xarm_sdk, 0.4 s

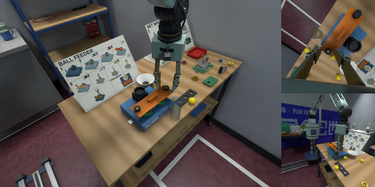R 950 66 145, 0 0 -100, -47 88 0, 62. Base. Camera 525 -275 626, 43 57 -70, 74 -67 -8
arm.set_servo_cartesian([950.4, 66.1, 145.4, 179.7, -0.1, -151.8])
arm.set_gripper_position(300)
base.move(0.0, 0.0, 0.0)

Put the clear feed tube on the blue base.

arm.set_servo_cartesian([939.9, 35.5, 189.9, 179.9, 0.0, -143.2])
